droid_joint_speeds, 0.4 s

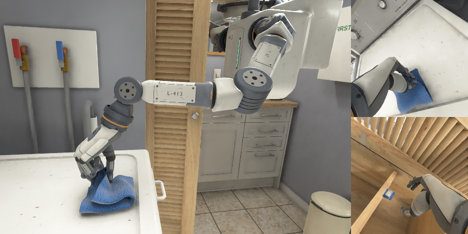R joints -19 121 -48 114 72 69 -75, 399 -345 1170, 99 -3 -12, 3 100 -1, 59, tips 15 10 124, 24 84 126, 6 83 125, -10 40 66, -22 39 59. L joints 43 40 -37 67 43 -66 19, 546 313 974, -18 -2 -98, -98 -12 18, 1, tips 14 -32 126, 23 -46 124, 7 -48 126, -10 -43 56, -22 -42 51. Torso joints 738. Camera 471 789 1256, -19 -95 -26, -98 19 4

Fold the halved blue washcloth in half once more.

[0.00, 0.00, 0.00, 0.00, 0.00, 0.00, 0.00, 0.38, 0.000, 0.000, 0.000, 0.000, 0.000, 0.000, 0.000, 0.000, 0.000, 0.000, 0.000, 0.000, 0.000, 0.000, 0.000, -0.07, 0.04, 0.02, 0.09, -0.03, 0.06, 0.04, 0.62, -0.003, 0.084, 0.010, 0.010, -0.080, 0.009, 0.004, -0.090, 0.009, 0.000, 0.005, 0.016, 0.001, 0.003, 0.009, 0.000]
